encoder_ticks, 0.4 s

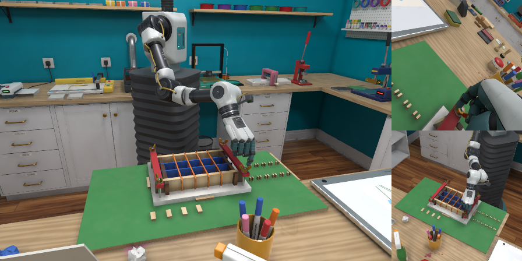R joints 32 26 68 6 -69 26, 570 -499 113, -1 0 -100, 82 -57 -1, 32, tips 15 18 124, 14 86 126, 7 44 74, -10 40 66, -22 40 59. Torso joints 462. Base. Camera 748 -1238 522, -39 83 -39, 90 43 2
2413,2347,2823,2120,1264,2349,32,15,18,124,14,86,126,7,44,74,-10,40,66,-22,40,59,462,0,0,2048

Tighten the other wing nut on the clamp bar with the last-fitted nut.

2278,2390,3088,2215,1162,2322,28,15,17,124,15,77,125,7,44,74,-10,40,65,-21,40,59,462,0,0,2048
